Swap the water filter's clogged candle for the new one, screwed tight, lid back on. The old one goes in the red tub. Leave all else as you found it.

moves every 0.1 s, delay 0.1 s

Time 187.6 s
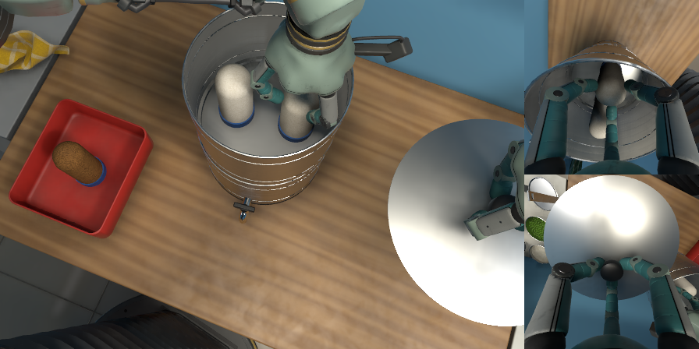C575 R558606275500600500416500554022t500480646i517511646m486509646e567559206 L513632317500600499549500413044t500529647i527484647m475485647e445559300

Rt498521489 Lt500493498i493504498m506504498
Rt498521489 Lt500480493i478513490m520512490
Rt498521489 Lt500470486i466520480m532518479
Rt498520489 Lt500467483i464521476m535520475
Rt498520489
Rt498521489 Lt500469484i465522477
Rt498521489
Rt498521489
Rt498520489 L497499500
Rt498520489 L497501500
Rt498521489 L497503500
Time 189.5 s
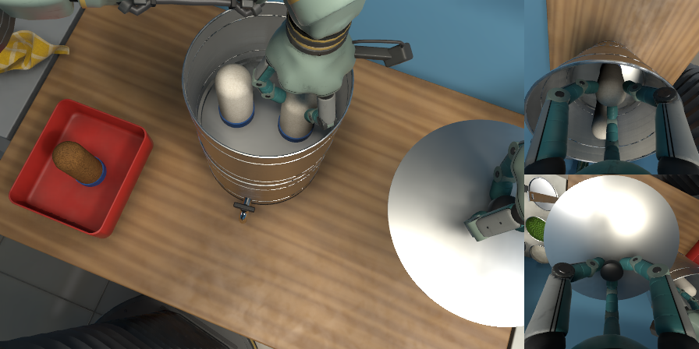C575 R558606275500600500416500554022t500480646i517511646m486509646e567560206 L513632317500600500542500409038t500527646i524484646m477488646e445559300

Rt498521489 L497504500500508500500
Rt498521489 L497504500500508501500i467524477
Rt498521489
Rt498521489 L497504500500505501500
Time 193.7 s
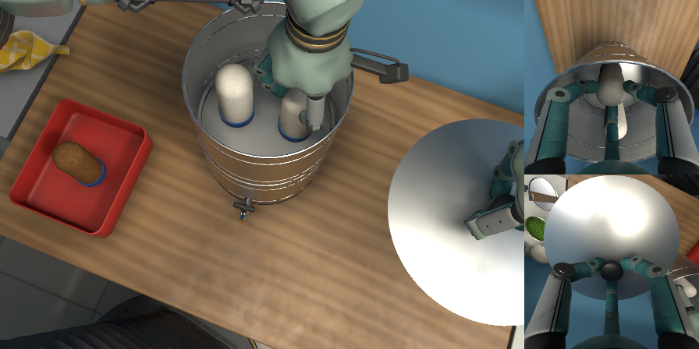C575 R558606275500600500416500554022t500480646i517511646m486509646e567560206 L513632317500600499517499401038t500527646i524485646m477488646e445559300

Rt498521489 Lt499473487i474527481m533513481
Rt498521489 Lt500488496i488511494m515506494
Rt498521489 Lt500501500i500500501m500500501
Rt498521489 Lt500502500i502499500m499499500
Rt498521489 Lt500502500i503499500m498498500
Rt498521489 Lt500503499i504498499m498497499
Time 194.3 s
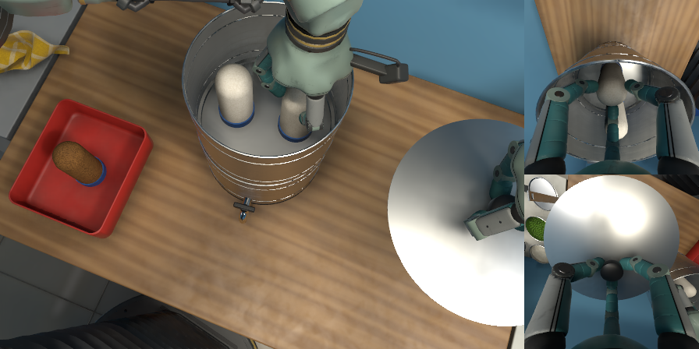C575 R558606275500600500416500554022t500480646i517511646m486509646e567559206 L513632317500600499516499401043t500530647i525484646m474488646e445559301

Rt498521489 Lm498498500
Rt498521489 Li501500500m498498500
Rt498521489 Lt500501500
Rt498521489 L498496498500498500500i500500501m498498501
Rt498521489 L498493498500497500500i501500501
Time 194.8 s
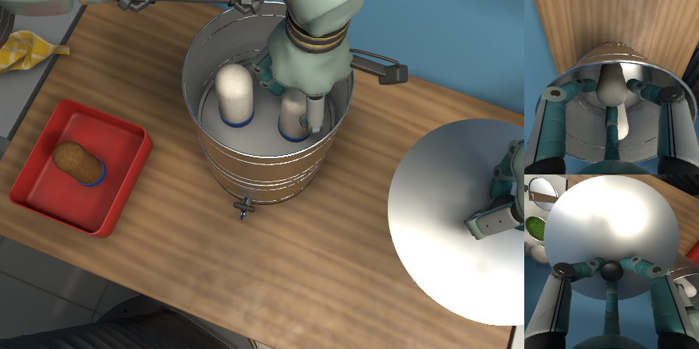C575 R558606275500600500416500554022t500480646i517511646m486509646e567559206 L513633317500600499516499401049t500533646i528483646m472485646e445559301

Rt498521489 L498490499500497500500m499498500
Rt498521489 L498488499
Rt498521489 L497483499m500499500
Rt498521489 L496476498t500503500i502499500m498498500
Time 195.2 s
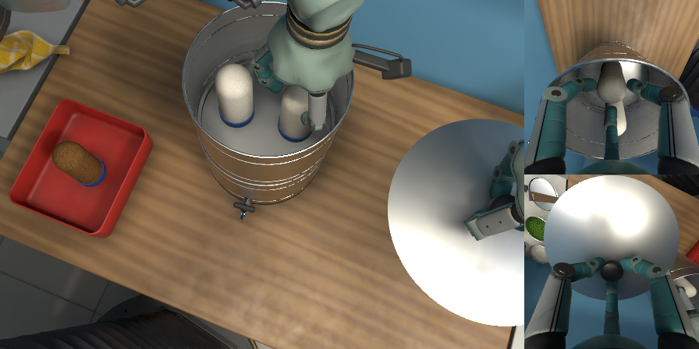C575 R558606275500600500416500554022t500480646i517511646m486509646e567559206 L513630317500600499519499402051t500533646i529483647m471484646e445558300

Rt498521489 L490467498500498499500
Rt498521489 L481461496500496499500i502499500
Rt498521489 L471464496500493500500t500506500i506497500m494497500
Rt498521489 L464471495500491500500t500503500i503499500m497499500
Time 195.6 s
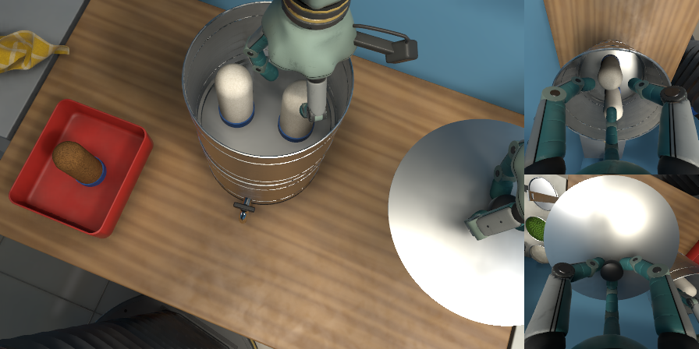C575 R559606275500600500416500554022t500480646i517511646m486509646e567559206 L510620317501600499521499402056t500536646i531482647m469482646e441551301

Rt498521489 L458480494500487500500t500510500i509495500m491495500
Rt498521489 L454484493500485500500t500502500i502499500m498498500
Rt498521489 L451487492499483500500t500510500i509495500m491495500
Rt498521489 L449487491499482500500t500502500i502498500m498499500
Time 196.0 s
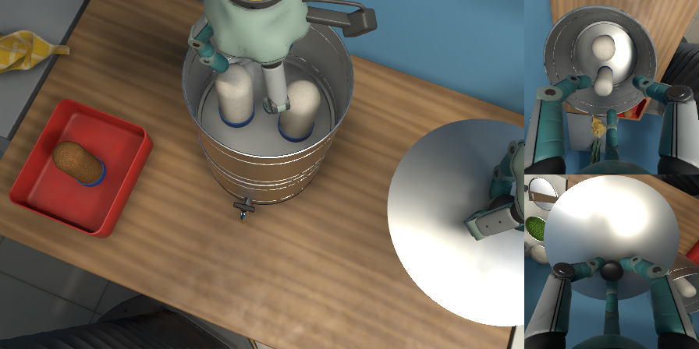C575 R558606275500600500416500554022t500480646i517511646m486509646e567559206 L497612315501600500534500406070t500543646i537479647m463479647e426542305

Rt498521489 L447490491499481501500t500510500i509494500m491495500
Rt498521489 L447493492500482501500t500502500i502499500m498499500
Rt498521489 L448496493500483501500t500510500i509495500m491495500
Rt498521489 L450496494500484500500t500503501i502499500m498499500
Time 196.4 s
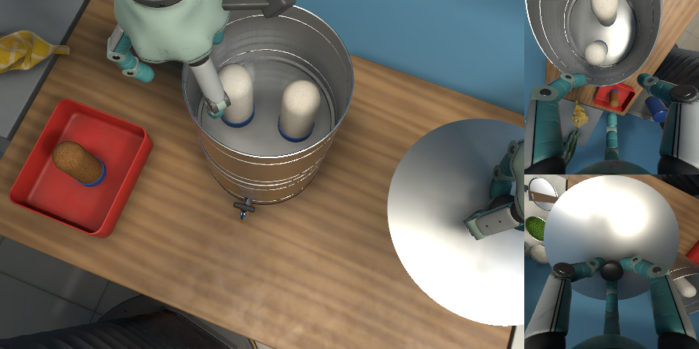C575 R558606275500600500416500554022t500480646i517511646m486509646e567559206 L479608313501600500555499416084t500550646i543475647m457475647e408538308

Rt498521489 L450497493499484500500t500510500i509495500m491495500
Rt498521489 L450498493499485500500t500505501i502499500m498498500
Rt498521489 L450499492499485501500t500509500i509495500m491494500
Rt498521489 L451499493500486501500t500506500i502499499m498499500
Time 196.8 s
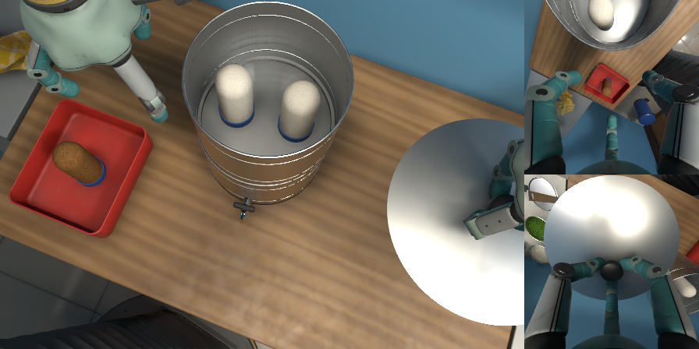C575 R558606276500600500416500554022t500480646i517511646m486509646e567560206 L461608311501600500570499429099t500559647i549471647m451472647e390537309

Rt498521489 L456500493500487501500t500508499i509495499m491495499
Rt498521489 L462500495500489500500t500507500i502499500m498499500
Rt498521489 L472499496500492500500t500506500i509495500m492495500
Rt498521489 L481498498t500513500i513492500m487493500
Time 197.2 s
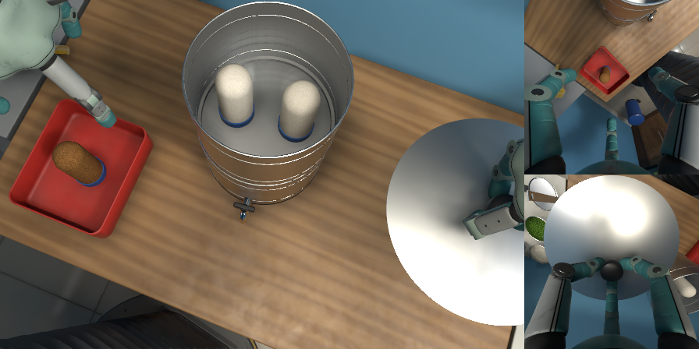C575 R558606276500600500416500554022t500480646i517511646m486509646e567560206 L445608310501600500581499441115t500567647i556468647m444468647e374539308

Rt498521489 L490498498500498501500i514492500m485492500
Rt498521489 Lt500508500
Rt498521489 Lt500504500i504498500
Rt498521489 L500499499
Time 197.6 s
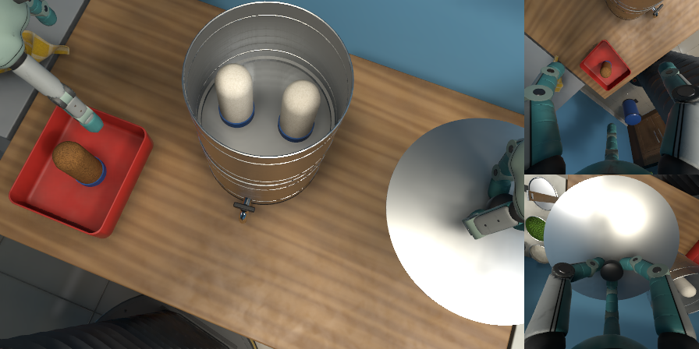C575 R558606276500600500416500554022t500480646i517511646m486509646e567560206 L440608309501600500583499445142t500580647i570460647m429460647e369540307

Rt498521489
Rt498521489
Rt498521489
Rt498521489 L500499499
Rt498521489 L501499499
Rt498521489
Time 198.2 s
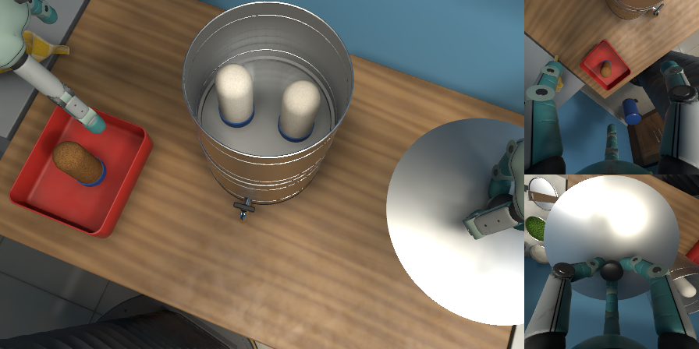C575 R558606276500600500416500554022t500480646i517511646m486509646e567560206 L440608309501600500583499445142t500582647i571459647m428459647e369540307

Rt498521489
Rt498521489
Rt498521489
Rt498521489
R498498499t498521489
R496498501t498521489
R491498505t498521489
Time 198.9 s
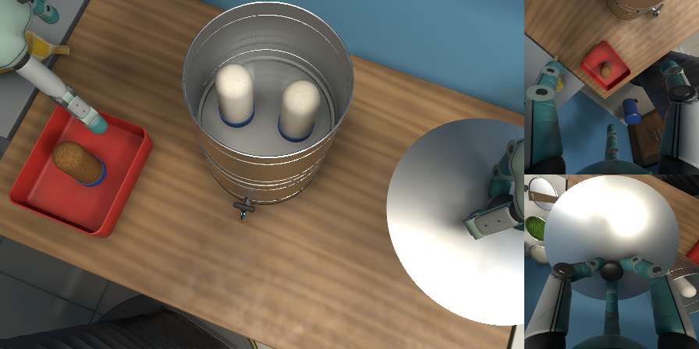C575 R558606276500600500416500554022t500480646i517511646m486509646e567560206 L440608309501600500583499445142t500582647i571459647m428459647e370540307

R484498510t498521489
R477498515t498521489
R471498521t498521489
R467498525t498521489
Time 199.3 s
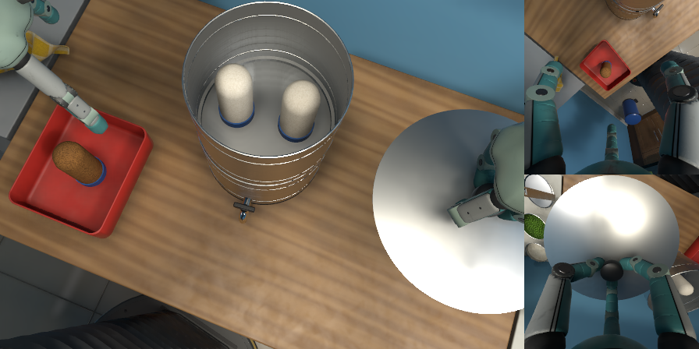C575 R554606279500600500416500554022t500480646i517511646m486509646e565559210 L440608309501600500583499445142t500582647i571459647m428459647e370540307

R465498526t498521489
R464498526t498521489
R464499526t498521489
R464499526t498521489
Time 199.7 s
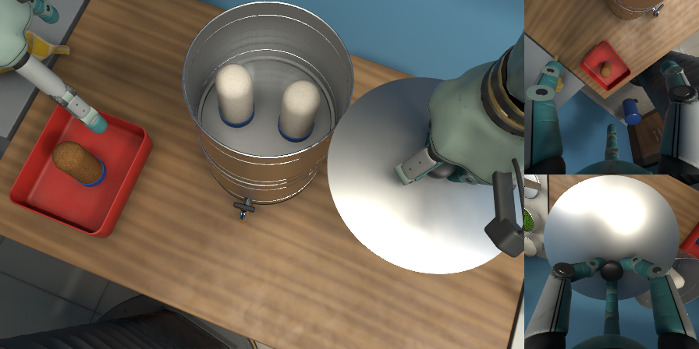C575 R542606289500600500416500554022t500480646i517511646m486509646e558559221 L440608310501600500583499445142t500582647i571459647m428459647e370540307

R465498525t498521489
R466498525t498521489
R467498524t498521489
R468499523t498521489
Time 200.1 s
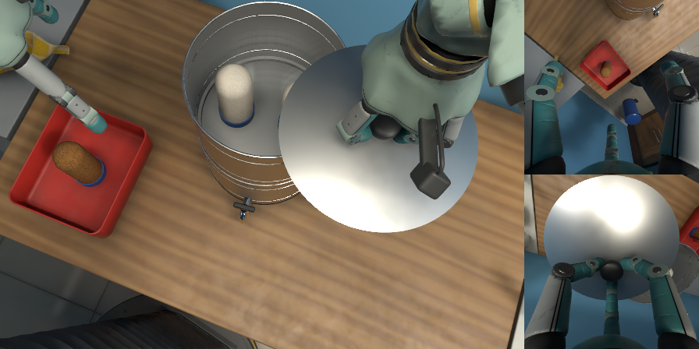C575 R529606299500600499416500554022t500480646i517511646m486509646e548559232 L440608310501600500583499445142t500582647i571459647m428459647e370540307

R469499522t498521489
R469498521t498521489
R469497521t498521489
R469498521t498521489
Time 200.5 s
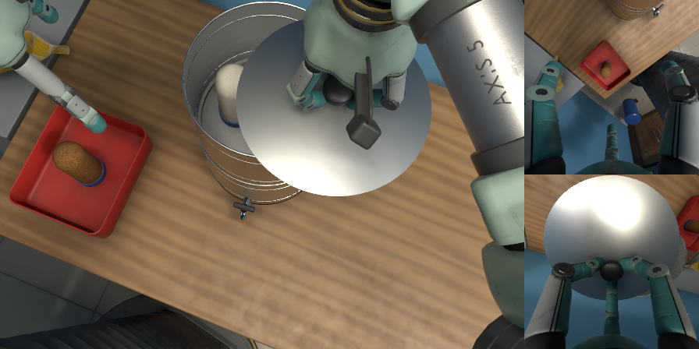C575 R518607308500600499416500554022t500480646i517511646m486509646e538558241 L440608310501600500583499445142t500582647i571459647m428459647e370540307

R470500521t498521489
R472503520t498521489
R476508517t498521489
R482511512t498521489
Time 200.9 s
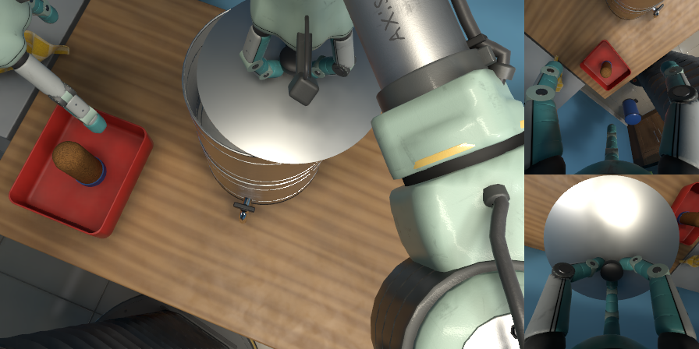C575 R507607317500600499416500554022t500480646i517511646m486509646e524558249 L440608310501600500583499445142t500582647i571459647m428459647e370540307

R488510506t498521489
R493506502t498521489
Rt498521489
Rt498521489
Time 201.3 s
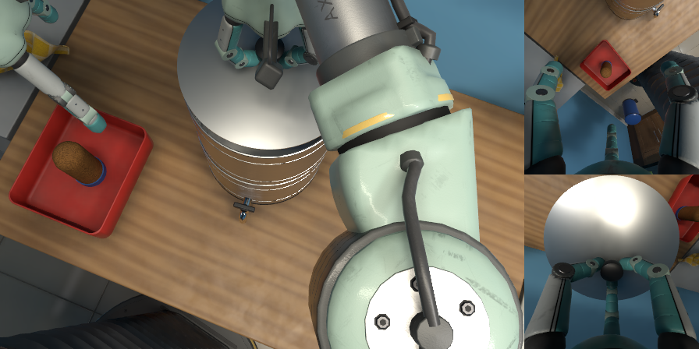C575 R502611321500600500416500554022t500480646i517511646m486509646e518561252 L440608310501600500583499445142t500582647i571459647m428459647e370539307

Rt498521489
Rt498521489
Rt498521489
Rt498521489
Rt498521489
R501498496t498521489
Rt498521489
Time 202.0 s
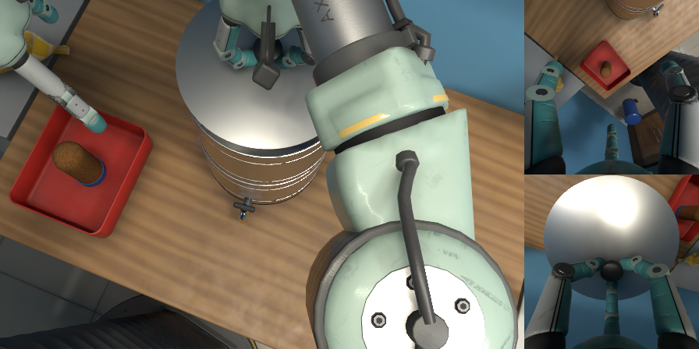C575 R502612321500600500416500554022t500480646i517511646m486509646e517561252 L440608310501600500583499445142t500582647i571459647m428459647e370540307

Rt498521489
Rt498521489
Rt498521489
Rt498521489
Rt498521489
R501499497t498521489
R501501496t498521489
R501504496t498521489
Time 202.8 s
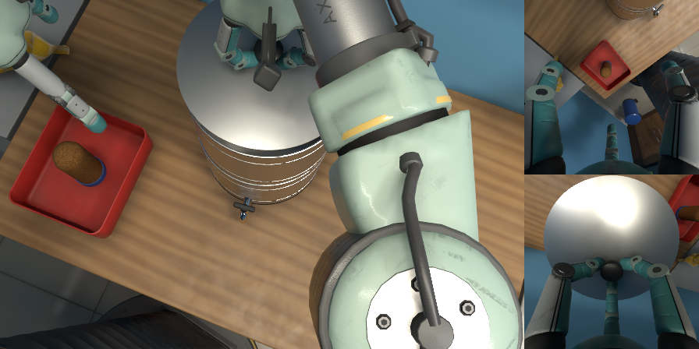C575 R502612321500600500416500554022t500480646i517511646m486509646e518561252 L440608310501600500583499445142t500582647i571459647m428459647e370539307

R501505496t498521489
R501505497t498521489
R501504497t498521489
R500503497t498521489
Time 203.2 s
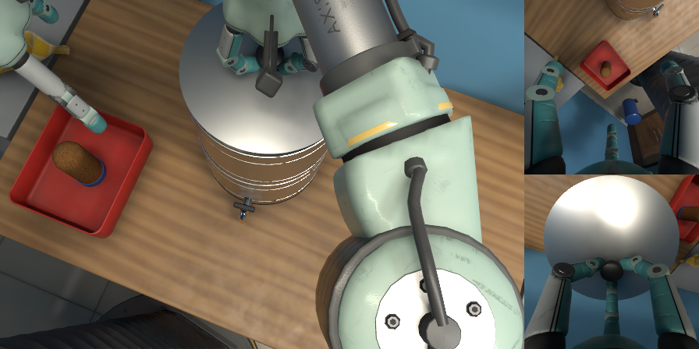C575 R502614321500600500416500554022t500480646i517511646m486509646e519563252 L440608310501600500583499445142t500582647i571459647m428459647e370540307

R499503497t498521489
R499503497t498521489i474486483
R500503497t498521489
R500502497t498521489
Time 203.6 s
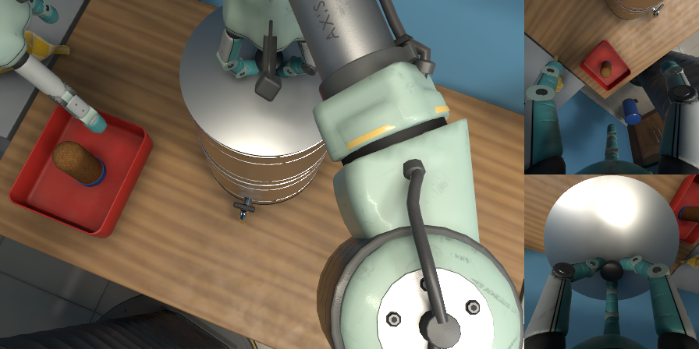C575 R502616321500600500416500554022t500480646i517512646m486509646e519564252 L440608310501600500583499445142t500582647i571459647m428459647e370540307

R501501497t498520489
R500501497t498520489
R500501497t498521489
Rt498521489
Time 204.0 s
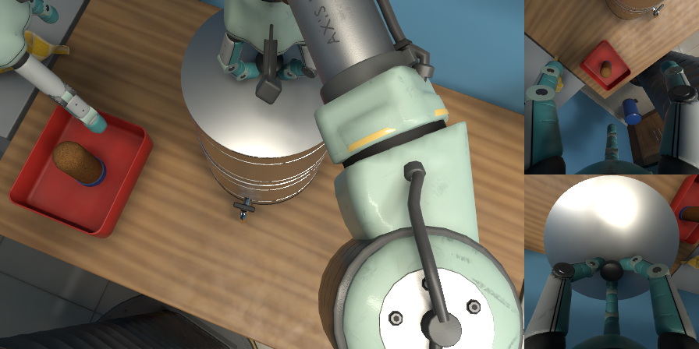C575 R502617321500600500416500554022t500480646i517511646m486509646e520565252 L440608310501600500583499445142t500582647i571459647m428459647e370539307

R500500497t498521489
Rt498520489
R500500497t498520489
R501500497t498521489
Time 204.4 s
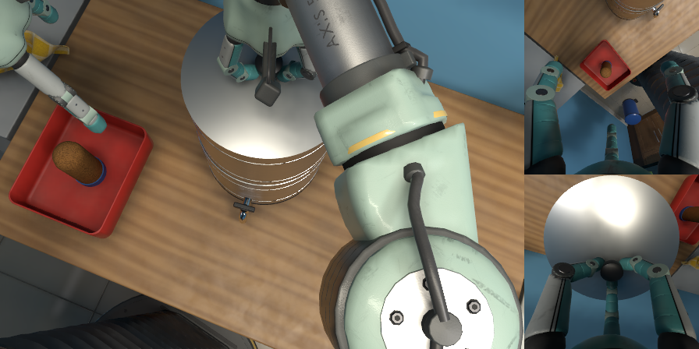C575 R502618320500600500416500554022t500480646i517511646m486509646e520565252 L440608310501600500583499445142t500582647i571459647m428459647e370540307

Rt498521489
R501500498t498521489
R500500498t498520489m526486482
R500501497t498520489
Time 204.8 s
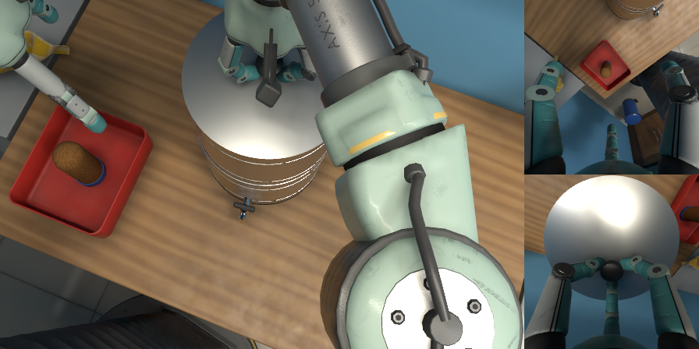C575 R502619321500600500416500554022t500480646i517511646m486509646e520566252 L440608310501600500583499445142t500582647i571459647m428459647e370539307

R500501497t498521489
R500502497t498521489
R500503497t498521489
R500498498500500500500t498521489
R500498497t498521489
Rt498521489
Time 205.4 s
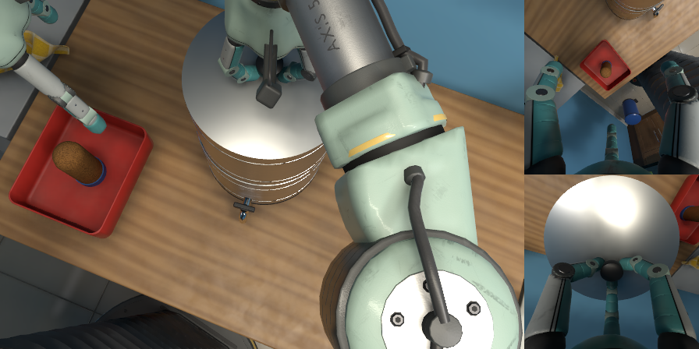C575 R502619321500600500416500554022t500480646i517511646m486509646e520566252 L440608309501600500583499445142t500582647i571459647m428459647e370540307

Rt498521489
Rt498521489
Rt498521489
R500499497t498516493i480489489m520489488
Rt499506498i493496497m507496497
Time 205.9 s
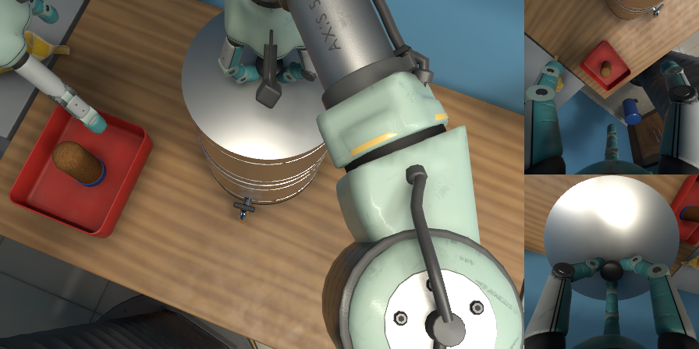C575 R502619320500600500416500554022t500480646i517511646m486509646e521566252 L440608310501600500583499445142t500582647i571459647m428459647e370540307

Rt500499500i501500500m499500500
Rt500498500i502501500m498501500
Rt500497500i502501500m497502500
Rt500496500i503502500m497502500
Rt500487500i512506500m485508500
Rt500477500i521511500m476513500
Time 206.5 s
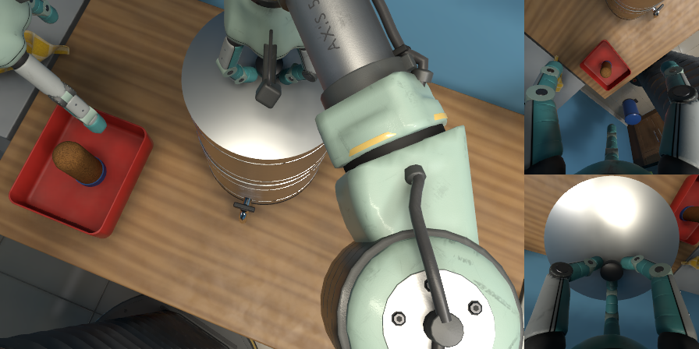C575 R502619320500600500416500554029t500477646i520513646m483510646e520566252 L440608310501600500583499445142t500582647i571459647m428459647e370540307

Ri522511500m475514499
Rt500492500
Rt500501500i502501500m497501500
Ri496497500m504497501
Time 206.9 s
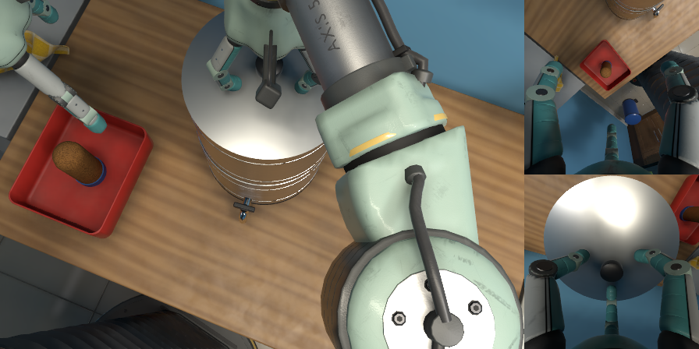C575 R502619320500600500416500554077t500455646i541523646m460524646e520566252 L440608310501600500583499445142t500582647i571459647m428459647e370540307

Ri494497500
hold
Rm502499500
hold
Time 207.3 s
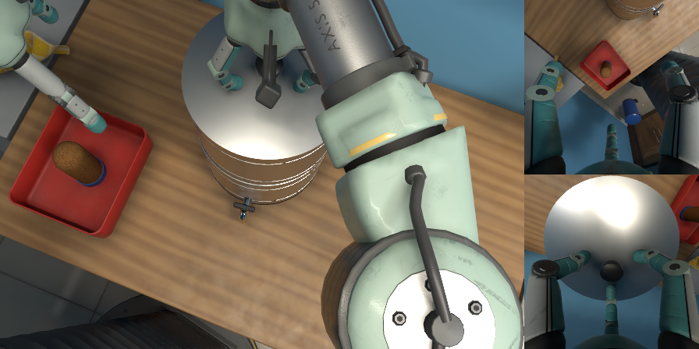C575 R502619320500600500416500554068t500458646i536521646m463521647e520566252 L440608310501600500583499445142t500582647i571459647m428459647e370540307

R500498498
R500494498
R500489497
R500481497
R501475495t500495500i504502500m496502500
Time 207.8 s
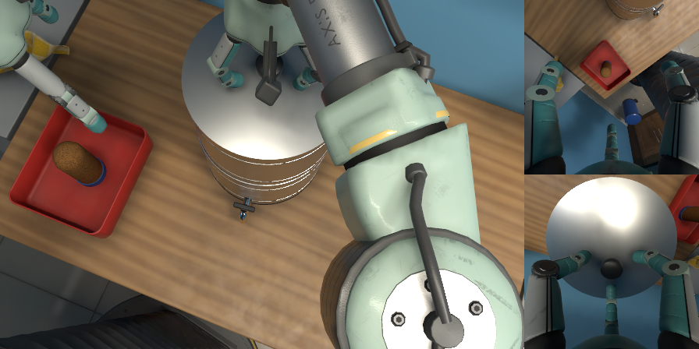C575 R502617320500600500416500554068t500458646i536521646m464521646e520565252 L440608310501600500583499445142t500582647i571459647m428459647e370540307

R505469489t500494500i505503500m495503500
R510468480t500496500i504502500m497502500
R516474469t500490500i509505500m491505500
R520483462t500496500i504502500m496502500
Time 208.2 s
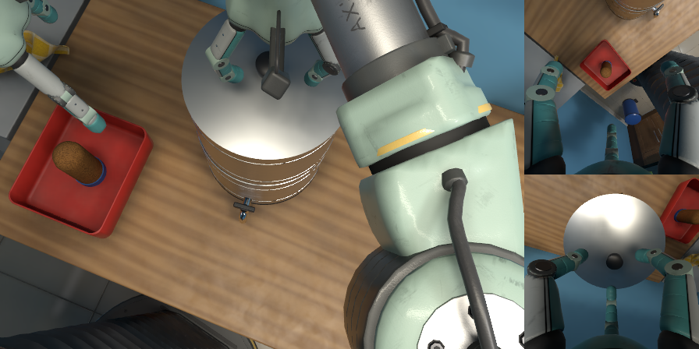C575 R504606317500600500416500554077t500454646i540523646m460523646e523559250 L440608310501600500583499445142t500582647i571459647m428459647e370540307

R522491459t500489500i510505500m490506500
R521495460t500497500i503502500m497502500
R520496460t500490500i509505500m491506500
R519497459t500497500i503502500m497502500
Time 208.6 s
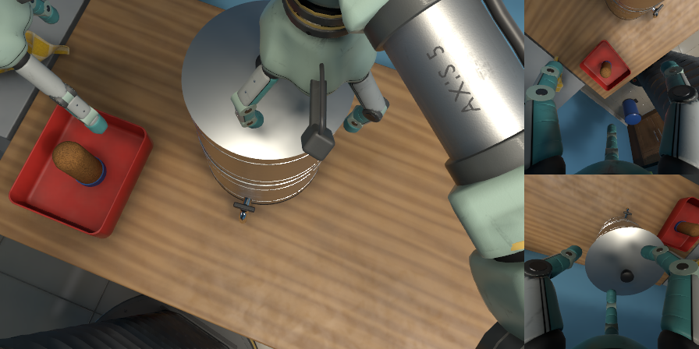C575 R511603303500600501416499554095t500444647i548528646m452527647e538556240 L440608309501600500583499445142t500582647i571459647m428459647e370540307

R519497458t500489500i509505500m491506500
R519497457t500498500i502501500m498501500
R520498456t500491500i509505500m491505500
R521498455t500498500i502501500m499501500
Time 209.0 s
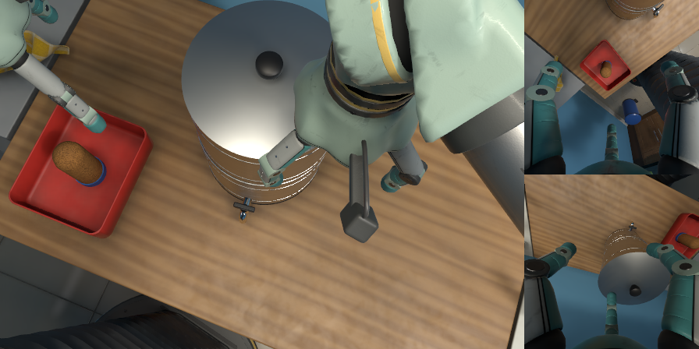C575 R518603288500600501416500554110t500437647i554531647m446532647e551557229 L440608310501600500583499445142t500582647i571459647m428459647e370540307

R522498455t500491500i508505500m492505500
R522498454t500497500i501501500m499501500
R522498454t500491500i508505500m491505500
R522499454t500496500i502501500m498501500
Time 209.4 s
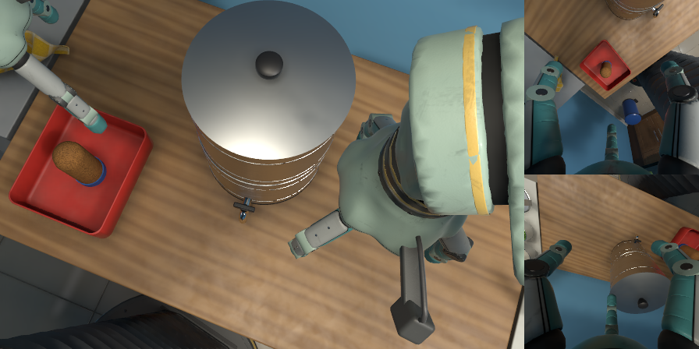C575 R525602272500600501416499554124t500430647i560535647m440535647e561558215 L440608310501600500583499445142t500582647i571459647m428459647e370540307

R520500459t500491500i509505500m491505500
R517500465t500493500i507504500m493504500
R512499475
R507498484
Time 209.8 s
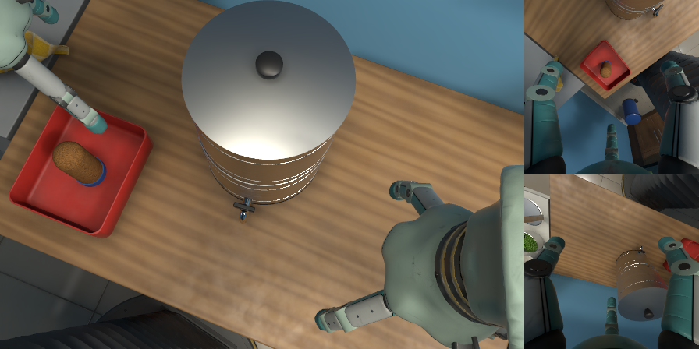C575 R532603258500600501416499554142t500419647i570540647m430541647e569559201 L440608309501600500583499445142t500582647i571459647m428459647e370540307

R503498492
hold
hold
hold
hold
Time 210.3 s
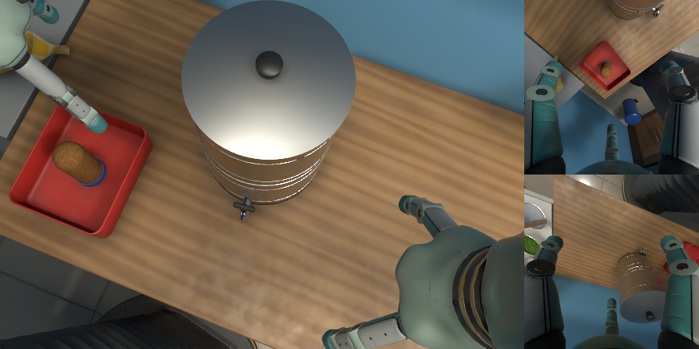C575 R534602255500600500416500554142t500418647i571541647m429541647e570559197 L440608310501600500583499445142t500582647i571459647m428459647e370540307

hold
hold
R499499500
hold
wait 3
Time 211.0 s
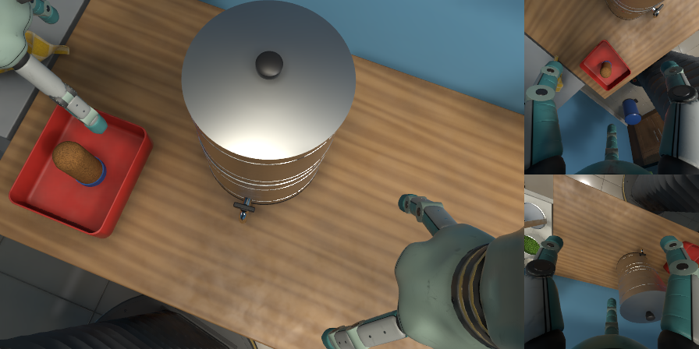C575 R534603256500600500416500554142t500418647i571541647m429541647e570559197 L440608309501600500583499445142t500582647i571459647m428459647e370540307

hold
hold
hold
hold
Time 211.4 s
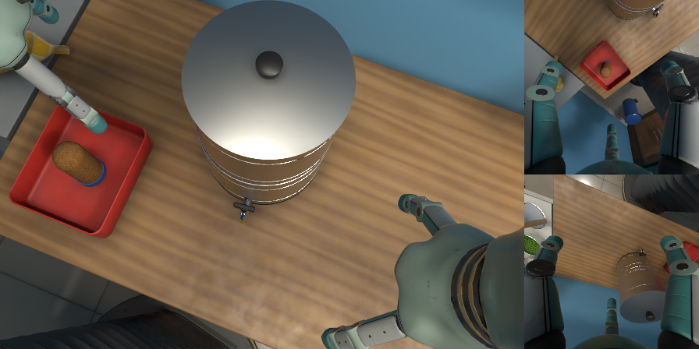C575 R534603256500600500416500554142t500418647i571541647m429541647e570559197 L440608309501600500583499445142t500582647i571459647m428459647e370540307

hold
hold
